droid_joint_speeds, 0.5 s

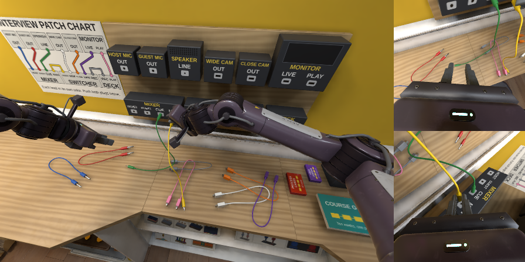R joints 72 27 -73 97 -45 -35 159, 619 64 240, 65 47 -60, 15 69 71, 11. L joints 80 77 -75 108 -61 1 87, 550 294 226, 47 -33 -82, -57 -82 0, 28. Torso joints 744. Base. Head -2 44. Camera 138 -1 658, 72 -3 -70, -4 -100 0

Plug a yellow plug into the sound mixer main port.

[0.01, -0.01, 0.01, -0.04, 0.00, 0.02, -0.02, 1.00, 0.00, 0.00, 0.00, 0.00, 0.00, 0.00, 0.00, 0.74, 0.000, 0.000, 0.000, 0.000, 0.00, 0.00]
